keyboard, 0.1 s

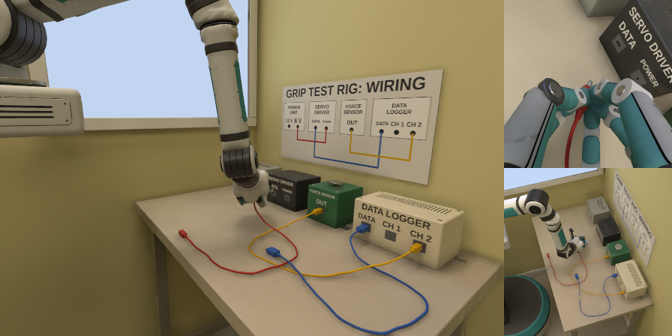R 16 242 796, 17 55 82, 86 33 -40, 3, tips 0 -7 143, 9 -3 143, 4 6 143, -4 13 144, -11 -9 144. Camera 315, 0 20 98, 100 -1 0

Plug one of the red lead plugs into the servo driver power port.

> d5 f2 w3 k1 e6 z12
